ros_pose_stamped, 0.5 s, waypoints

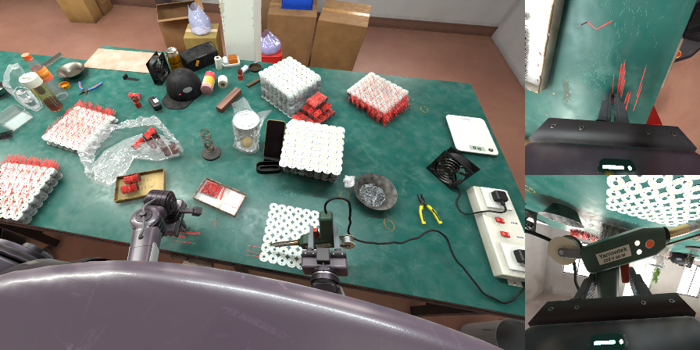R 374 -111 907, 97 4 -23, -11 95 -29, 54. L 337 350 762, 0 0 -100, -99 -13 0, 5. Base. Head 12 58. Camera 119 14 1566, 52 11 -85, 21 -98 0
right_pose: {position: {x: 0.3737, y: -0.1106, z: 0.9072}, orientation: {x: -0.138, y: 0.771, z: -0.081, w: 0.616}}
right_gripper: {position: 0.0543}
left_pose: {position: {x: 0.3374, y: 0.3503, z: 0.7620}, orientation: {x: -0.751, y: 0.660, z: 0.000, w: 0.000}}
left_gripper: {position: 0.0048}
base: {forward: 0.0000, left: 0.0000, turn_left: 0.000}
head: {pan: 0.210, tilt: 1.011}

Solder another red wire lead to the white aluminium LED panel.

right_pose: {position: {x: 0.3739, y: -0.1109, z: 0.9077}, orientation: {x: -0.138, y: 0.771, z: -0.082, w: 0.617}}
right_gripper: {position: 0.0445}
left_pose: {position: {x: 0.3366, y: 0.3529, z: 0.7605}, orientation: {x: -0.751, y: 0.661, z: -0.001, w: 0.002}}
left_gripper: {position: 0.0000}
base: {forward: 0.0000, left: -0.0001, turn_left: 0.000}
head: {pan: 0.208, tilt: 1.010}
